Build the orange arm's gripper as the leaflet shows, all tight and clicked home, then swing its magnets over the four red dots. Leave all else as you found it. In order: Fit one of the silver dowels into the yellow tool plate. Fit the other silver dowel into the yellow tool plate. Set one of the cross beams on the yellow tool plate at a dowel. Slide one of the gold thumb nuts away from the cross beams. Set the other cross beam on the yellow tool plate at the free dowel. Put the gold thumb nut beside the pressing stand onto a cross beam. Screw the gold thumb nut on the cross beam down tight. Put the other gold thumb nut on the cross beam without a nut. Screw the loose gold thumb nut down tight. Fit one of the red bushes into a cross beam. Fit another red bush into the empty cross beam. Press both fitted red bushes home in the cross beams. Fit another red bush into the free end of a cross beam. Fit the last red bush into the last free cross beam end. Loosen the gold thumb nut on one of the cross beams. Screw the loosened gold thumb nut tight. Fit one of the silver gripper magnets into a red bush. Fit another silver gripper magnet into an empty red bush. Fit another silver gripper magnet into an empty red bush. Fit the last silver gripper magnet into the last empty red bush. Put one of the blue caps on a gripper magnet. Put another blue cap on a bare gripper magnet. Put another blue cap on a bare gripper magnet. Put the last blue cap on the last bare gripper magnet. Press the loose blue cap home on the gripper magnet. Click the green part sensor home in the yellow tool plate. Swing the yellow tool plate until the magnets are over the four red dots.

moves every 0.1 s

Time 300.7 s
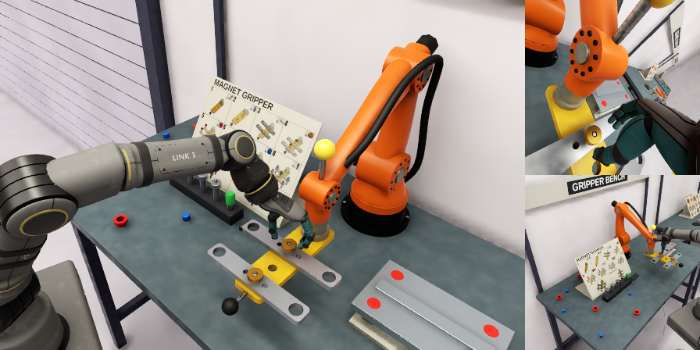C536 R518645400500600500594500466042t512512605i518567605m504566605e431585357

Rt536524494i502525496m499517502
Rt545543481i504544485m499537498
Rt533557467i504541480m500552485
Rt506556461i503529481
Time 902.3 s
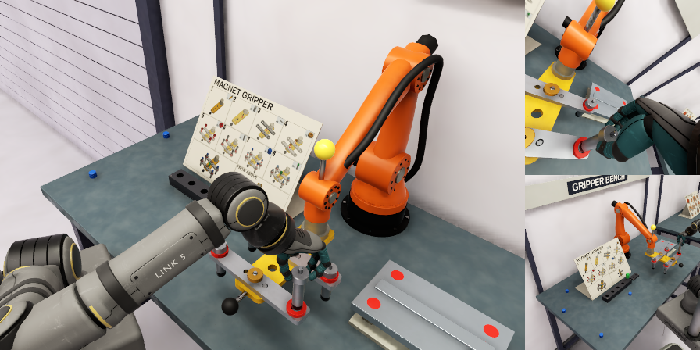C536 R520633367499600499596501528023t513520604i517555605m503556605e433612320

hold
R500500501
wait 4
R500500500
R500501500
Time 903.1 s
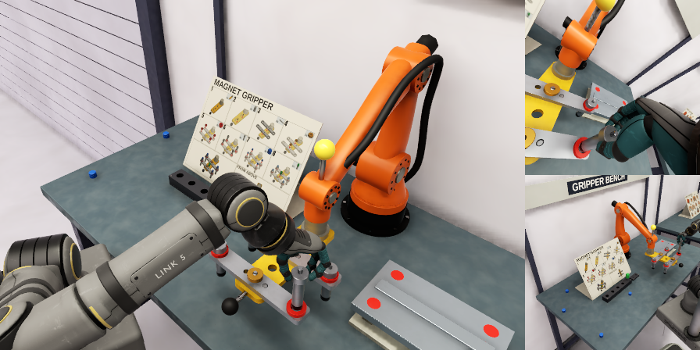C536 R520633367499600499596501528023t513520604i517555605m503556605e433612320

R500502500
R500502501t500511497i500494499m500492498
R500502501
R499503501i500493498
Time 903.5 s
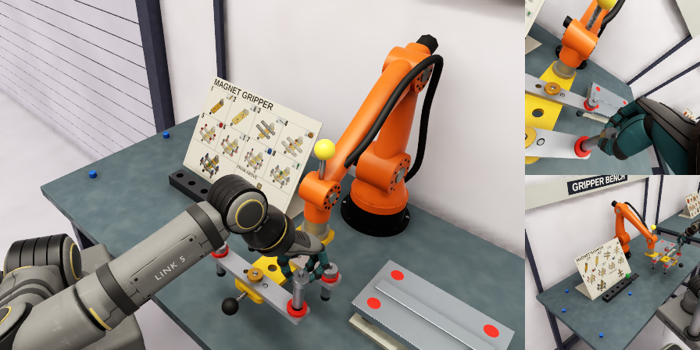C536 R520634367499600499596501528015t513526604i517551604m503555605e433613320

Rt499513496i500493498m501491497
R500502500
R500502500e497496501
hold
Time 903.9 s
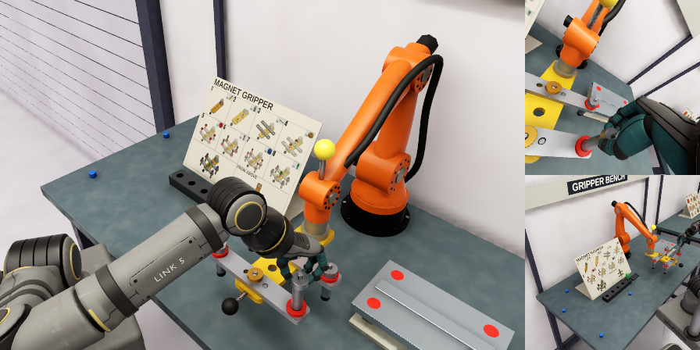C536 R520635367499600499596501528014t513525604i518550605m503554605e433613319

Re495491502
hold
hold
hold
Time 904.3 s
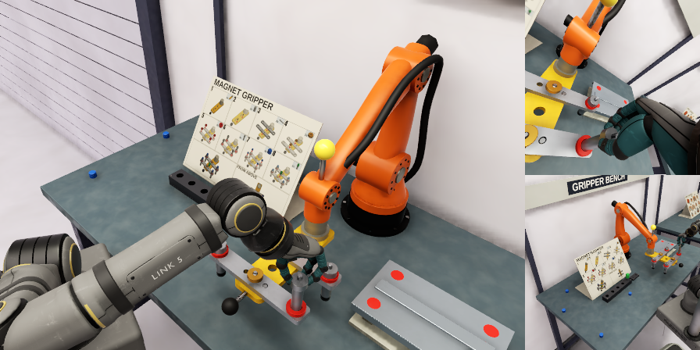C536 R520635367499600499596501528014t513525604i518550605m503554605e431611320

hold
R501500501
R501502502
R501503503
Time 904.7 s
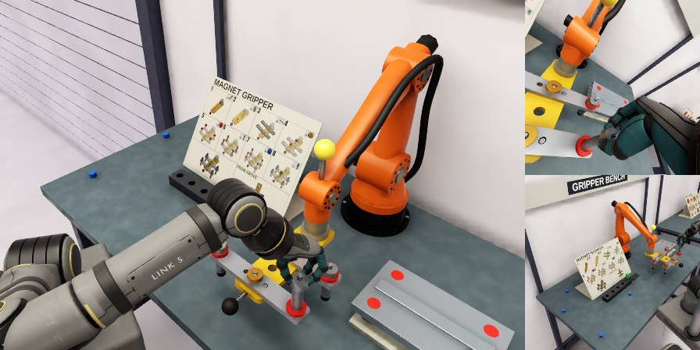C536 R520635367499600499596501528014t513525604i518550605m503554605e431611320

R500504503
R500505503
R500507502
R500508502t502515496i499492497m501493498
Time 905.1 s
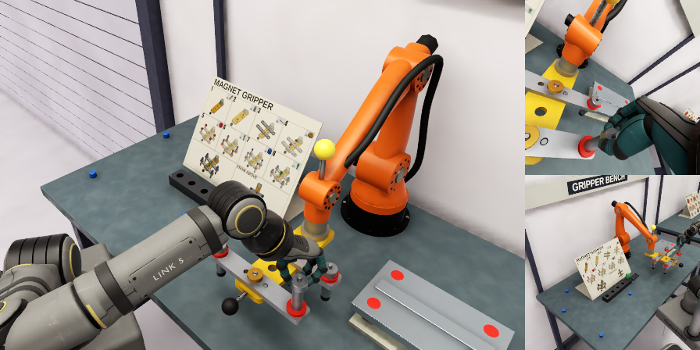C536 R520637368499600499596501528014t513525604i518550605m503554605e431611320

R500508502
R500507502
R500508501
R501509500t500509497i500496499m500494498
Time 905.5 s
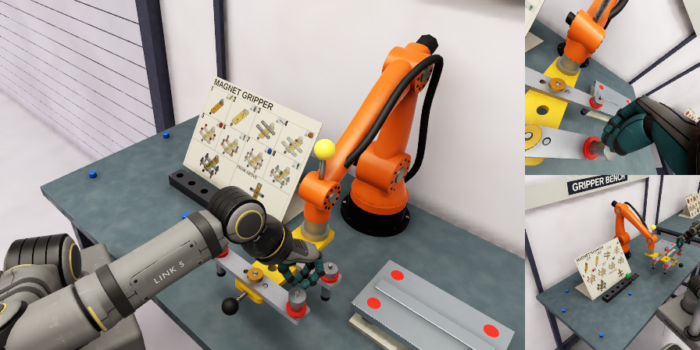C536 R520640369499600499596501528000t514535602i517544603m504550604e431611319

R501510500
R502508500t500506498m500497500
R501507500t499496503i500502502m500500502
R501505500t499497503i500501502m500499502
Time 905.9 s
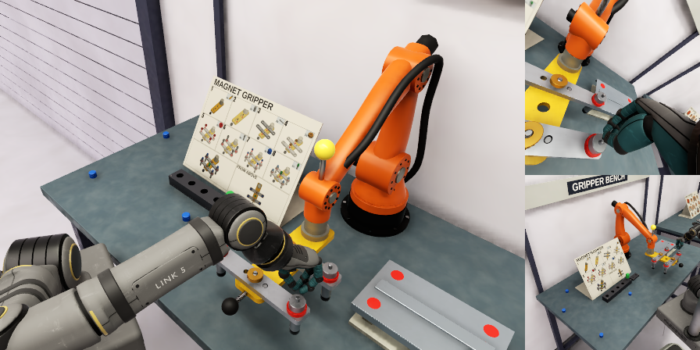C536 R520643369499600499596501528000t514537602i517545603m504546603e431612319

R500504500i500500502m500498502
Rt500502501i500496501m500496501
Rt500502500i500497500m500499500
Rt501509497i500494497m500497498
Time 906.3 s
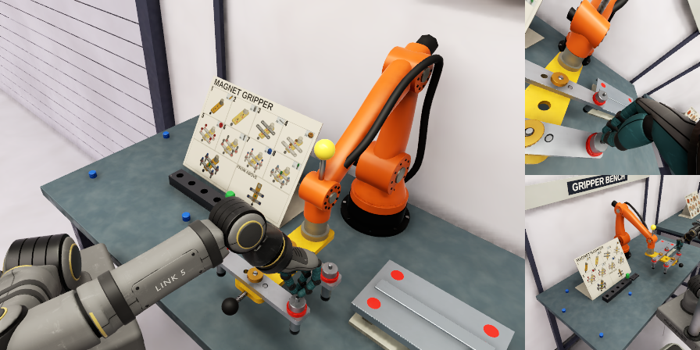C536 R520644368499600499596501528000t513534605i518544606m504543606e431612319

Rt501515494i499490495m500495497
Rt502517493i499489495m500494497
hold
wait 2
R501492500t502510495i499492496m500499499
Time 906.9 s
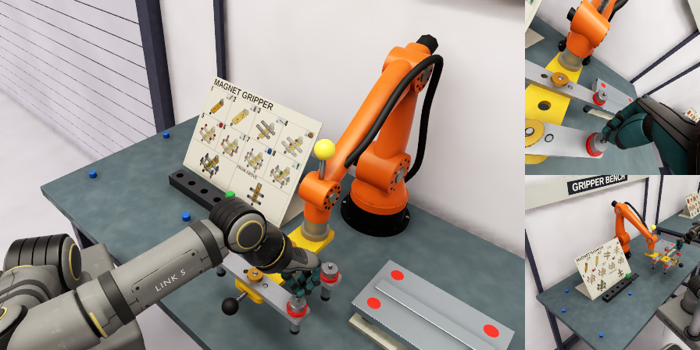C536 R520644368499600499596501528000t512538603i517543605m503541604e431612319

R500485502t501497499i500504499m500509501
R496480510500499500500t501481501i500516500m500515501
R490480520500497500500t501476501i501520500m499522501e501493505
R481486533500495500500m500517501
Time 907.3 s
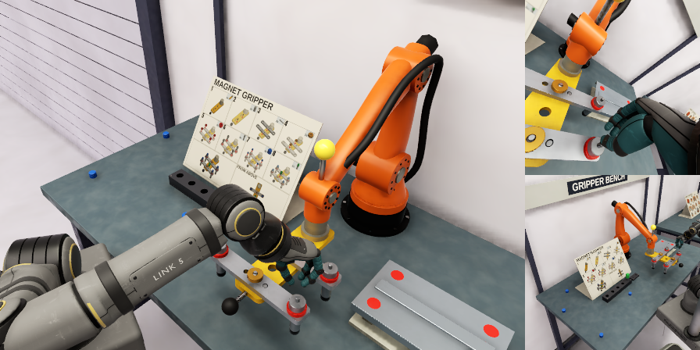C536 R519639371499600499596501529017t513526604i517555605m503554605e431610320

R473493544500493500500e499494503
R466500549500492500500m501504500
R462503551500492500500e497494502
R461502550500492500500
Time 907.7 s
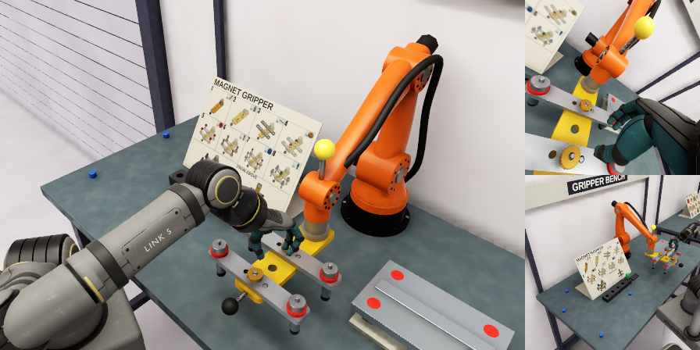C536 R508637386499600499593501537038t513514604i518564605m503565605e430608321

R462500550500492500500e502492506
R464500551501492501500
R467501552501492501500e511489512
R468504553501492501500
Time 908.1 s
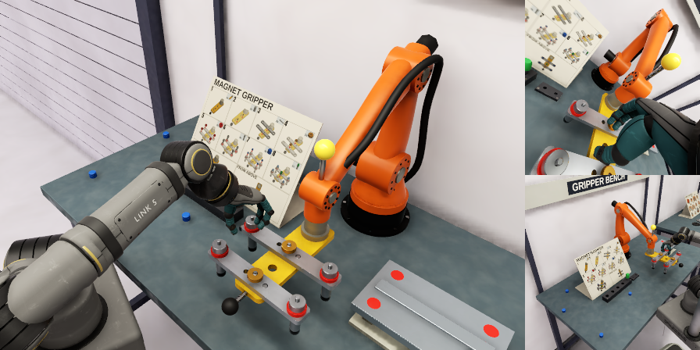C536 R496638402500600499589501545038t513514604i518564605m503565605e431604324

R469508552500492500500e514486517
R470515549500493500500
R471521547500494500500
R471525546501494501500e513483524
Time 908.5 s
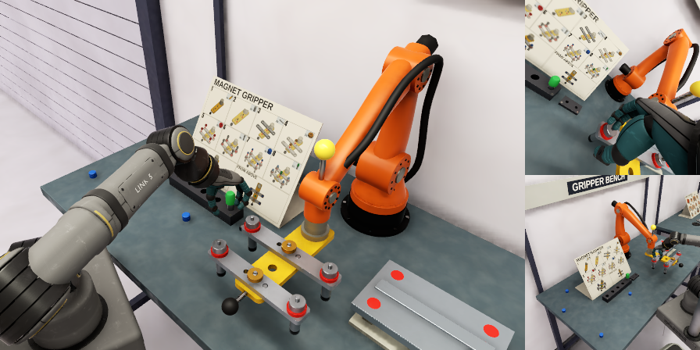C536 R485642419500600499585501552038t513514604i518564605m503565605e435599330

R471525547501494501500
R469525547501494500500e514481532
R468525546500495500500
R467525545500495500500e508478541
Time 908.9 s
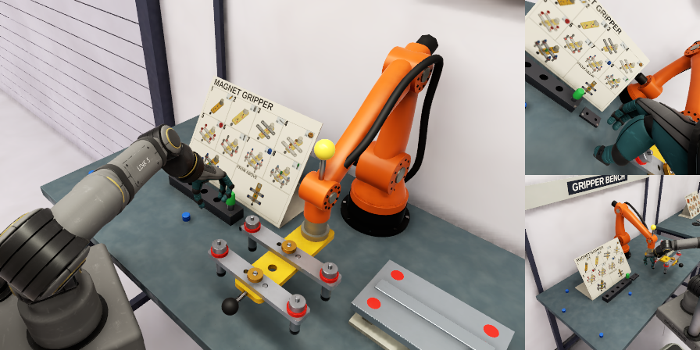C536 R475650434500600499582501558038t513514604i518564605m503565605e439592341

R469526544501495500500
R471528545501495500500e501478551
R472531545501494500500
R473536544500495501500
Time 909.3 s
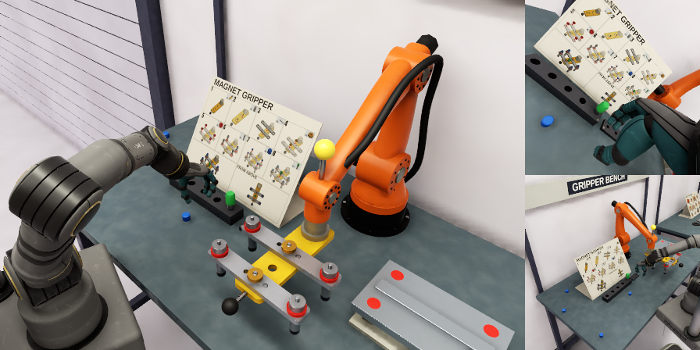C536 R464660449499600499578501562038t513514604i518564605m503565605e440584358

R474539540501495501500e484482566
R475540537501496500500e491491562
R476540532501496500500
R481540523501497500500
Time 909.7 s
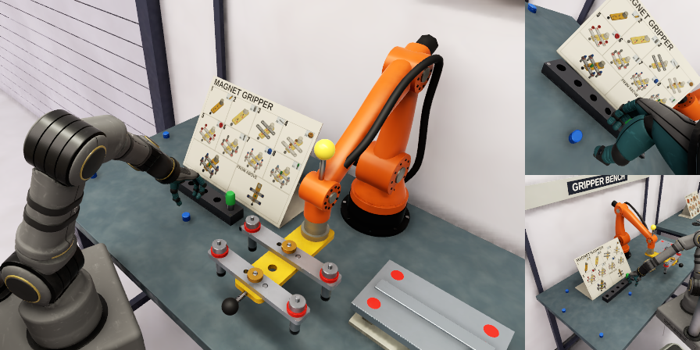C536 R455673462499600499575501566038t513514604i518564605m503565605e437580379

R489538514e529519529
R496531505e528519517
R500522501
R501512499
